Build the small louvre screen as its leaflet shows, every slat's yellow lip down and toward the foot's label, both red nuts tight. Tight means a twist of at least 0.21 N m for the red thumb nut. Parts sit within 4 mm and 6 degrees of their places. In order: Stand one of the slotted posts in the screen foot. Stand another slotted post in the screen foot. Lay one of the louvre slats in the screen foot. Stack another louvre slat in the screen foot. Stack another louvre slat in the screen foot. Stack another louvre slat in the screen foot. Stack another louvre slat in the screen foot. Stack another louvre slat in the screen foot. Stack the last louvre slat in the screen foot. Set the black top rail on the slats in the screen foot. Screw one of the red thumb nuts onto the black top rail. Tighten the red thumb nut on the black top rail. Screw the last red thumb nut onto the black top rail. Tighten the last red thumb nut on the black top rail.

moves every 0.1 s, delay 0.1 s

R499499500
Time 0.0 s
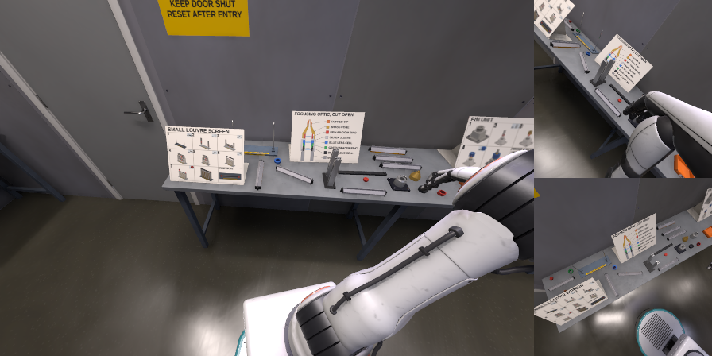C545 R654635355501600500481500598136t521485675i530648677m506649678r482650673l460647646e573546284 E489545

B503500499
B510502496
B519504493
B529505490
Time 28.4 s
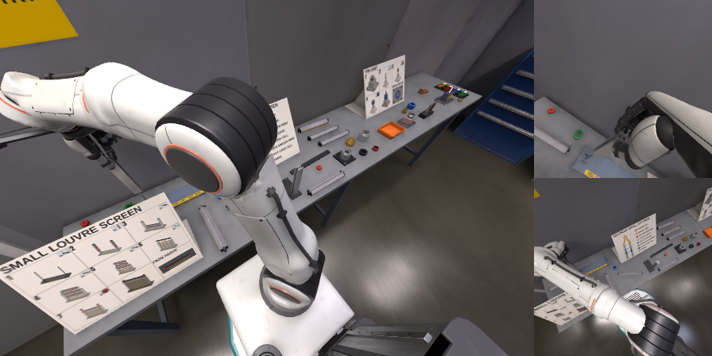C552 R371615358502600499445501583015t521547676i534584678m508583677r486561579l469560572e487537291 E466552

R501512500
R501512500
R501512499
R502512498
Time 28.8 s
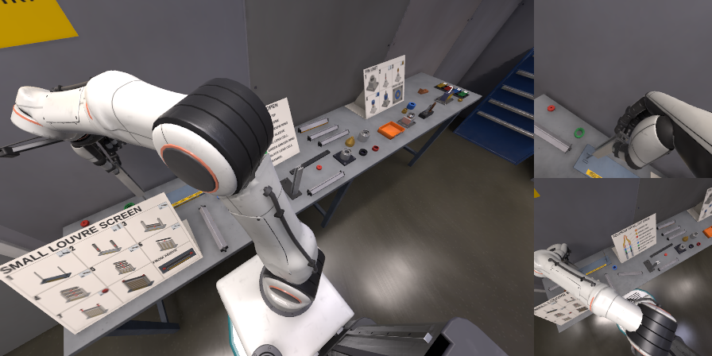C552 R371622358502600499445501583015t521547676i534584678m508583677r486561579l469560572e486537291 E466552

R502512499
R501512500
R501513499
R501513499
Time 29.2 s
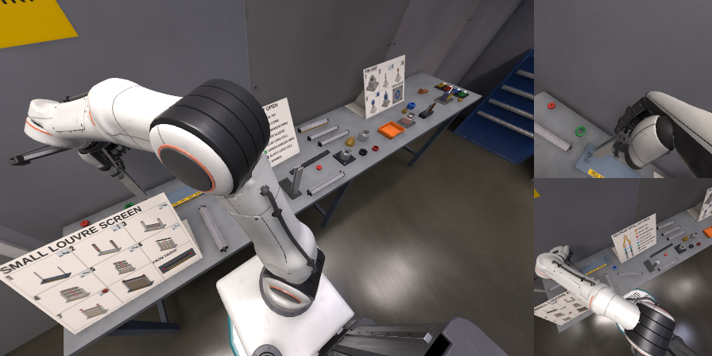C552 R371627358502600499445501583015t521547676i534584678m508583677r486561579l469560572e485538292 E466552

R501513499
R501513500
R501513500
R501512501
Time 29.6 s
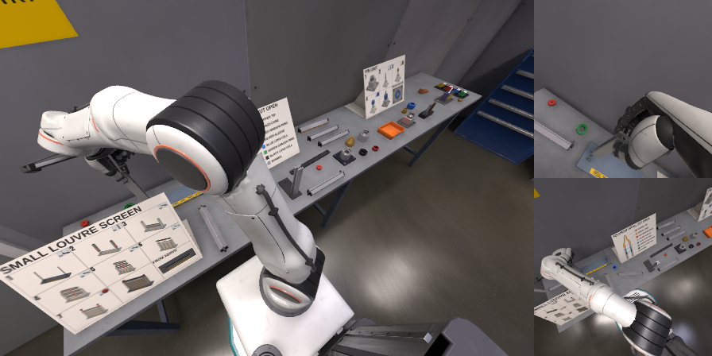C552 R371634358502600499445502583015t521547676i534584678m508583677r486561579l469560572e484538292 E466552

R501512501m500489495
R501513500
R501512500
R502510500
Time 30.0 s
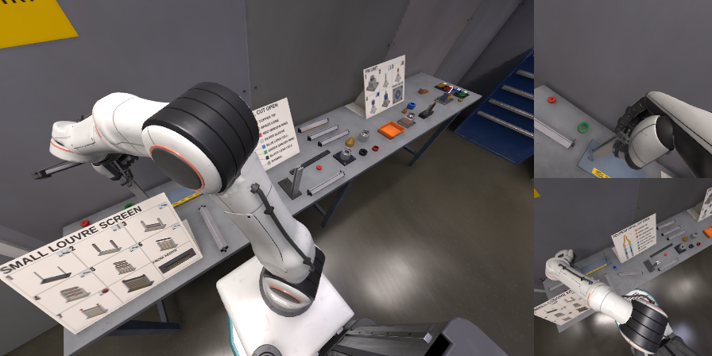C552 R371641358502600499445502583015t521547676i534584677m509583677r486561579l469560572e481539294 E466552

R502508500
R501506499
R501503499
R502501500
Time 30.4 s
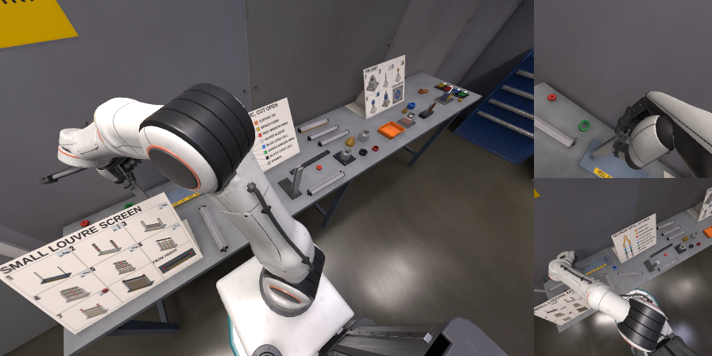C552 R372644358502600499445502583015t521547676i534584678m509583677r486561579l469560572e480540294 E466552

R502500500
hold
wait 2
R502499500
R502501500
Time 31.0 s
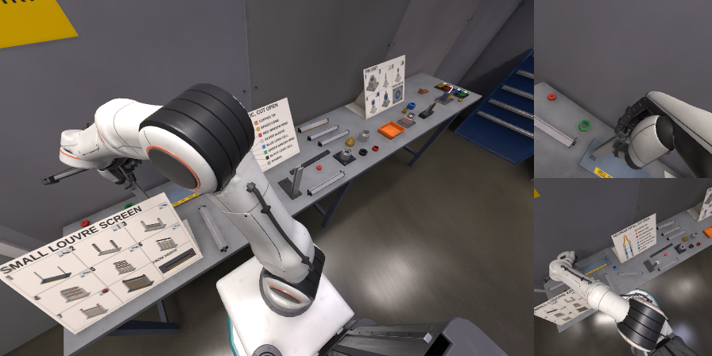C552 R372645358502600499445501583015t521547676i534584678m509583677r486561579l469560572e480540294 E466552

R502502500
R501502500
R501501500
R501501499
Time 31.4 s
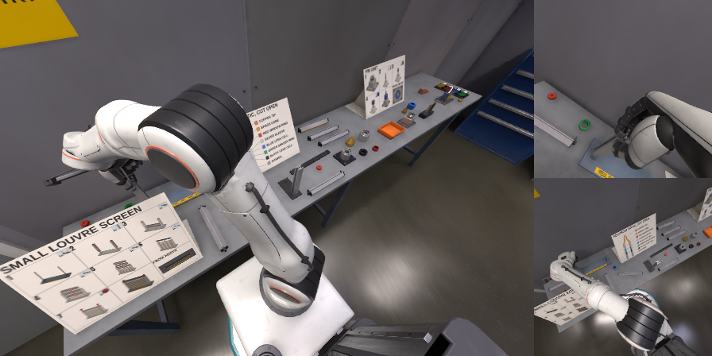C552 R372646358502600499445502583015t521547676i534584678m509583677r486561579l469560572e480540294 E466552

R502501499
R502501499
R501500500
R501500500
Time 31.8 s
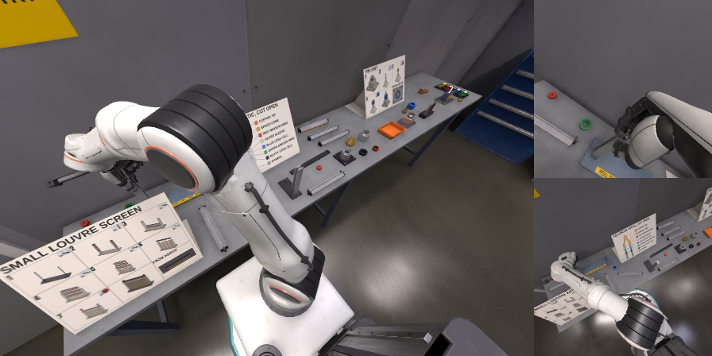C552 R372647358502600499445501583015t521547676i534584678m509583677r486561579l469560572e480540294 E466552

hold
R502499499
hold
hold
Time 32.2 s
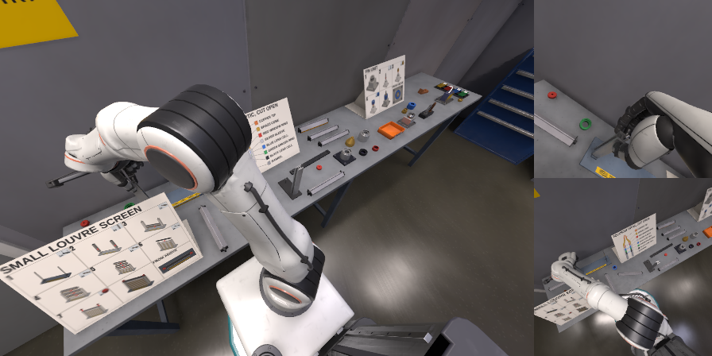C552 R372648358502600499445501583015t521548676i534584678m509583677r486561579l469560572e480540294 E466552

hold
hold
R502500500
hold
hold
R501500500
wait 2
Rt500513496i499494498m499492496
R502498500t500504499i500498499m500497499
Rt500499500i500501500m500501500
Rt500499500i500501500m500501500
Rt500499500i500502500m500502500
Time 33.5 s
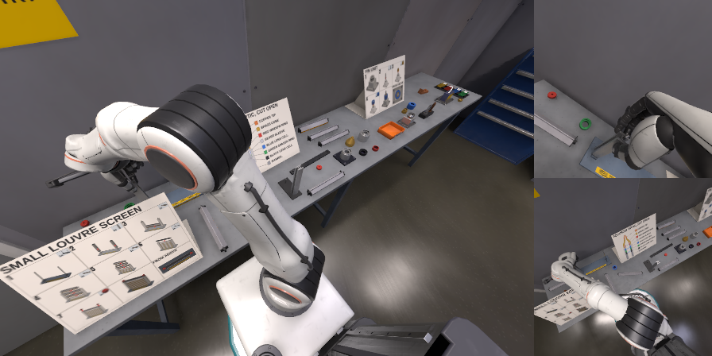C552 R372648358502600499445501583018t521546676i534585678m509585678r486561579l469560572e480540294 E466552

Rt500498500i500502500m500502500
Rt500494500i500506500m500507500r500499502l500499502
Ri500506500r500500505l500500504
Rt500497500m500505500r500499506l500498505
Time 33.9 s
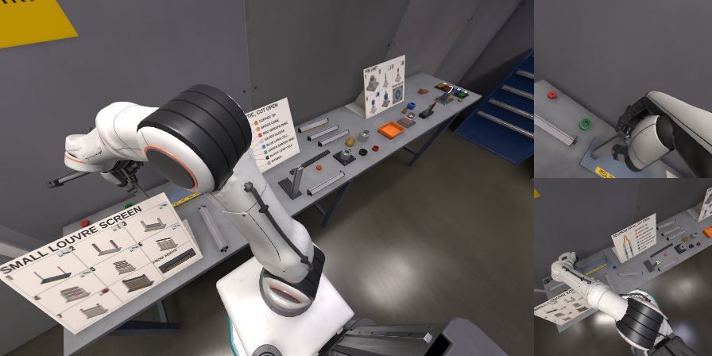C552 R372647358502600499445501583027t521542676i534590678m509590678r486561581l468559573e480540294 E466552

Rr500495506l501497508
Rr500496506l501498505
R501496499r500499506
R501493499r500501505l501500502
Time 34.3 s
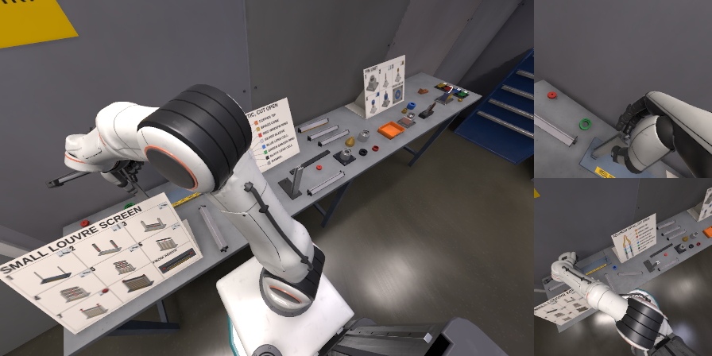C552 R372647358502600499445501583032t521540676i534592678m509593678r486557590l469557581e480540294 E466552

R501488499r500500503
R501483499r500500502l500500502
R502478499l500499502
R502475500
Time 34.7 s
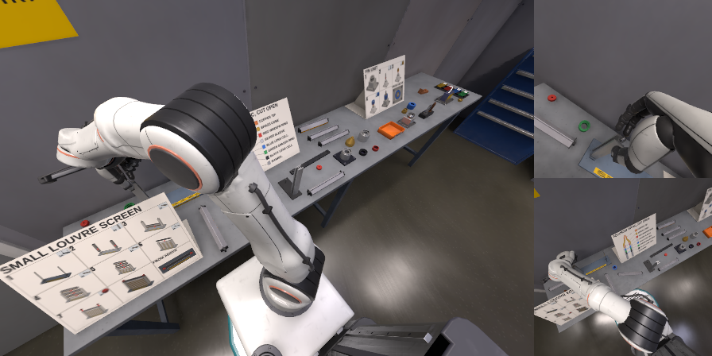C552 R372640358501600500445501583032t521540676i534592678m509593678r486557594l469556584e482539293 E466552

R502473500l501499501
R503474500
R509478499
R516482498
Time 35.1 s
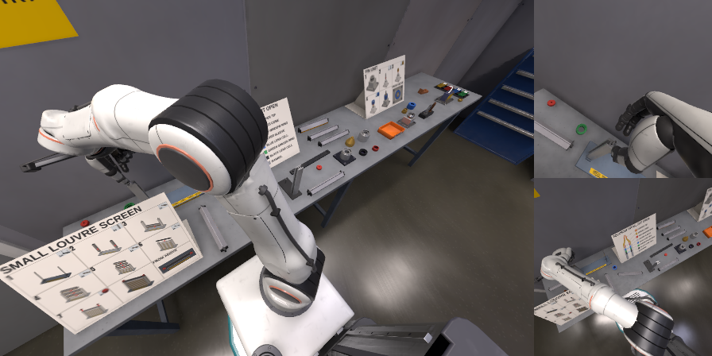C552 R373630358501600500445501583032t521540676i534593678m509593678r486557594l470555585e486537292 E466552

R522486498
R525489499
R526489499
R527489499500500500500
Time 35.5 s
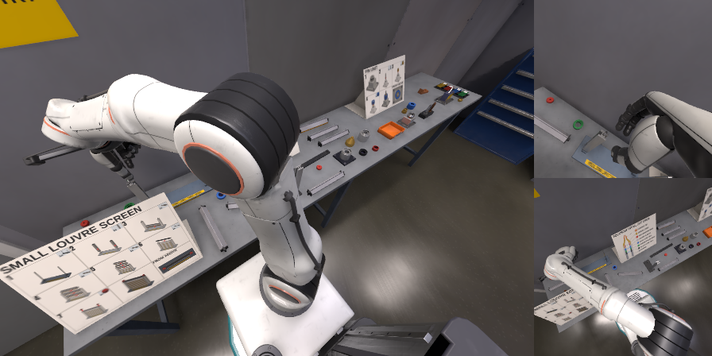C552 R382625357501600500445501583032t521540676i534593678m509593678r486557594l470555585e493535289 E466552

R528490499
R527491499
R527491499
R526491500501500499500
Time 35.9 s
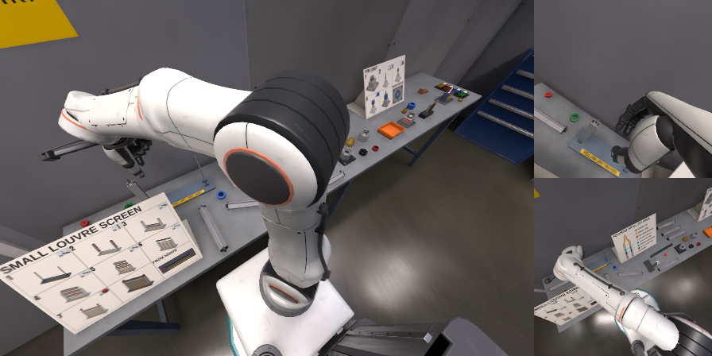C552 R394621357500600500445500583032t521540676i534593678m509593678r486557594l470555585e505532284 E466552

R523492499
R517494498
R511496499
R507498500
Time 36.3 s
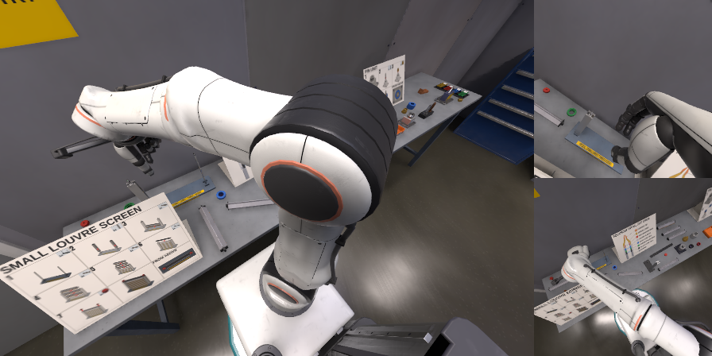C552 R402618356501600501445500583032t521540676i534593678m509593678r486557594l470555585e512531280 E466552

R503498500500500500500
hold
hold
hold
R504500501
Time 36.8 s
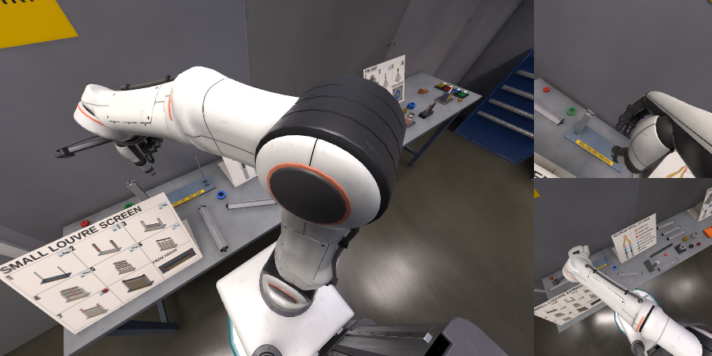C552 R402618356501600501445500583032t521540676i534593678m509593678r486557594l470555585e512531280 E466552

R509501502
R516501503
R522501504
R530502505
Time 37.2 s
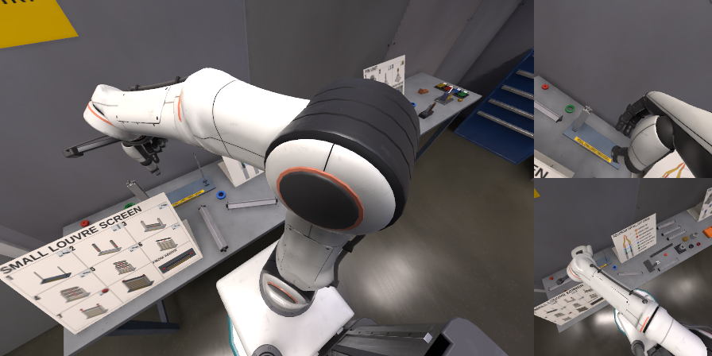C552 R408619358501600501445499583032t521540676i534593678m509593678r486557594l470555585e516531278 E466552

R537504506
R541504505
R542504505
R541504506
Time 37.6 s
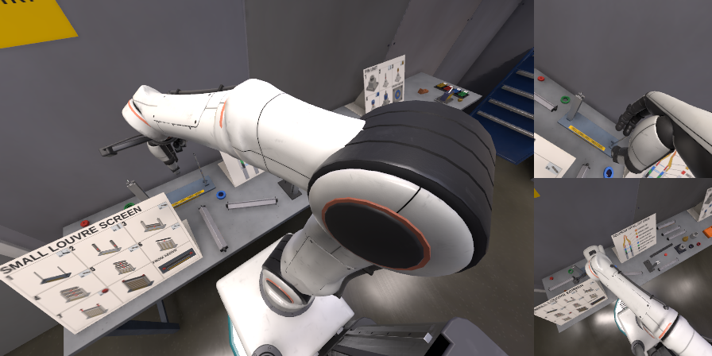C552 R425621360500600501445499583032t521540676i534593678m509593678r486557594l470555585e525532270 E466552

R541504507
R541504507
R540504506
R539503506
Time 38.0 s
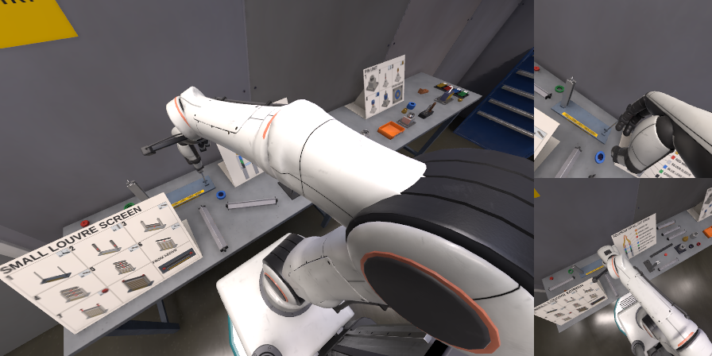C552 R443623363500600501445499583032t521540676i534593678m509593678r486557594l470555585e530535260 E466552

R540502506
R540503506
R539505507
R539504508
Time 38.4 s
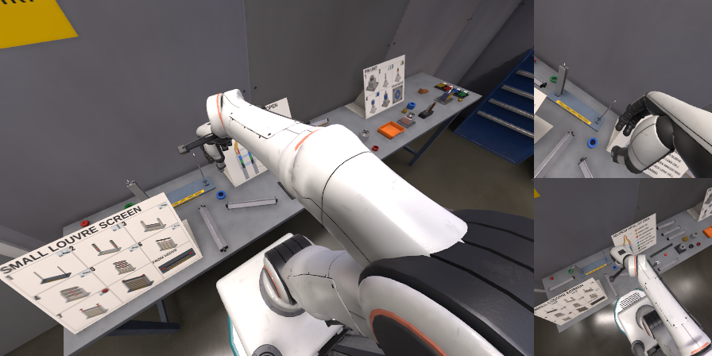C552 R458624365499600501445499583032t521540676i534593678m509593678r486557594l470555585e530537252 E466552

R540502507
R540502506
R539503506
R538505509
